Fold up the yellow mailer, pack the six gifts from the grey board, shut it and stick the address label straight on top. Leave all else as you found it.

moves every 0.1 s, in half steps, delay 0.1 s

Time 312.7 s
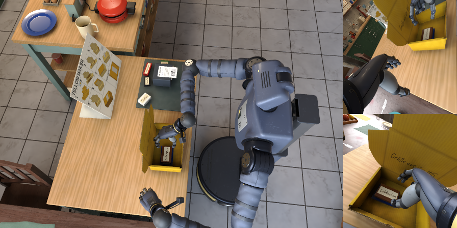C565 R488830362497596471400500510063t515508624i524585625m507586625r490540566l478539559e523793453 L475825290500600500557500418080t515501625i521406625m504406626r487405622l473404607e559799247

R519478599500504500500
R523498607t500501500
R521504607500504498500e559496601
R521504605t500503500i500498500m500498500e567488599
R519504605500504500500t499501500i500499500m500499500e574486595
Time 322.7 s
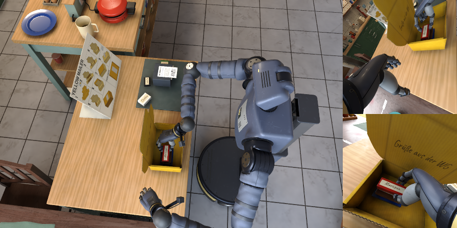C565 R488845359497595469400500510029t515524624i524568625m506568626r490543556l478542551e525799452 L475825291500600500557500418080t515501625i521406625m504406626r487405622l473404607e559799247

R500498502
Rt500522493
hold
Rt500512498i499495499m500493498
Rt501500500i500501500m500499500
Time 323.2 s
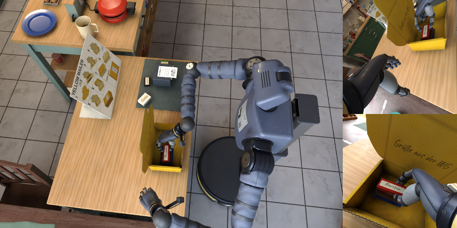C565 R488845359497595469400500510029t513524624i524567625m506568626r490543556l478542551e525799453 L475825291500600500557500418080t515501625i521406625m504406626r487405622l473404607e559799247

Rt501499500i500502500m500501500
Rt501498500i500503500m500503500
Rt501497500i500504500m500504500
Rt501496500i500505500m500506500r500499502l500499501
Rt501497500r500497503l501498505
